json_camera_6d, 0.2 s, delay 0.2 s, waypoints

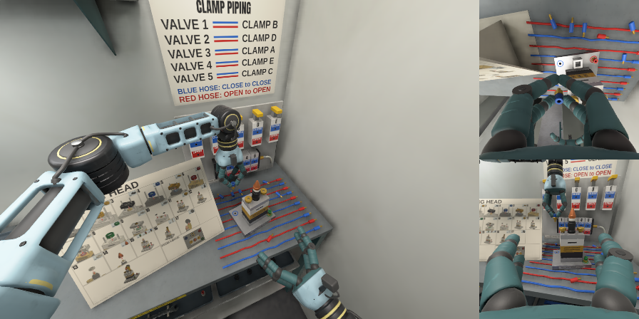R 112 229 444, -51 -59 63, 86 -32 40, 112, tips 19 -66 131, 19 66 131, -19 66 131, -19 -66 131. L -30 72 587, 4 84 55, 91 -26 32, 0, tips 19 5 131, 19 -6 131, -19 -12 131, -19 13 131. Base. Camera 1467, 0 -78 -62
{"right": {"position": [0.112, 0.229, 0.444], "rotation": [0.035, -0.745, -0.666, 0.859, -0.318, 0.401], "gripper": 0.112, "thumb": [0.019, -0.066, 0.131], "index": [0.019, 0.066, 0.131], "middle": [-0.019, 0.066, 0.131], "ring": [-0.019, -0.066, 0.131]}, "left": {"position": [-0.030, 0.072, 0.587], "rotation": [-0.408, -0.486, 0.773, 0.912, -0.257, 0.320], "gripper": 0.000, "thumb": [0.019, 0.005, 0.131], "index": [0.019, -0.006, 0.131], "middle": [-0.019, -0.012, 0.131], "ring": [-0.019, 0.013, 0.131]}, "base": [0.000, 0.000, 0.000]}

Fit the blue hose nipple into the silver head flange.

{"right": {"position": [0.113, 0.229, 0.444], "rotation": [0.031, -0.741, -0.671, 0.856, -0.326, 0.400], "gripper": 0.112, "thumb": [0.019, -0.066, 0.131], "index": [0.019, 0.066, 0.131], "middle": [-0.019, 0.066, 0.131], "ring": [-0.019, -0.066, 0.131]}, "left": {"position": [-0.029, 0.079, 0.595], "rotation": [-0.409, -0.488, 0.771, 0.912, -0.259, 0.319], "gripper": 0.000, "thumb": [0.019, 0.000, 0.128], "index": [0.019, 0.003, 0.127], "middle": [-0.019, -0.004, 0.127], "ring": [-0.019, 0.005, 0.128]}, "base": [0.000, 0.000, 0.000]}
